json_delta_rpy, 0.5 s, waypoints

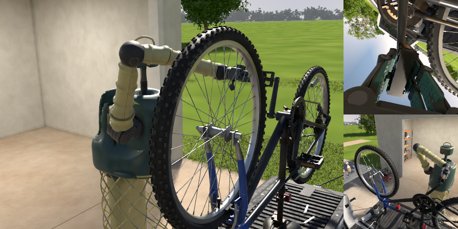R 749 43 761, 100 -2 -7, 0 95 -31, 26. Camera 1442 -1568 1037, -59 77 -25, 80 60 -2

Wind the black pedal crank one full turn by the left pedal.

{"arm": {"position": {"x": 1.7, "y": 27.3, "z": -23.6}, "rotation": {"roll": 0.1, "pitch": 0.0, "yaw": -0.1}, "grip": 0.14}}
